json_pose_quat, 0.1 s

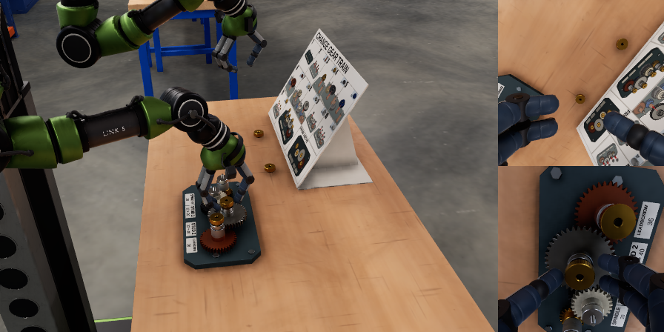R 354 -107 84, 1 0 -100, -97 -23 -1, 33, tips 0 -26 146, 12 24 147, -12 24 147. L 419 202 252, 0 0 -100, 85 52 0, 38, tips 0 28 130, 12 -27 130, -12 -27 131. Base. Camera 327 -951 698, 8 84 -53, 99 -10 -2
{"right": {"position": [0.354, -0.107, 0.084], "rotation": [0.003, -0.784, 0.620, -0.001], "gripper": 0.033, "thumb": [0.000, -0.026, 0.146], "index": [0.012, 0.024, 0.147], "middle": [-0.012, 0.024, 0.147]}, "left": {"position": [0.419, 0.202, 0.252], "rotation": [0.000, 0.490, 0.872, 0.000], "gripper": 0.038, "thumb": [0.000, 0.028, 0.130], "index": [0.012, -0.027, 0.130], "middle": [-0.012, -0.027, 0.131]}, "base": [0.000, 0.000, 0.000]}

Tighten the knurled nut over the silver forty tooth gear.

{"right": {"gripper": 0.027, "thumb": [0.000, -0.021, 0.146], "index": [0.012, 0.019, 0.147], "middle": [-0.012, 0.019, 0.147]}, "left": {"position": [0.419, 0.203, 0.252], "gripper": 0.037}}
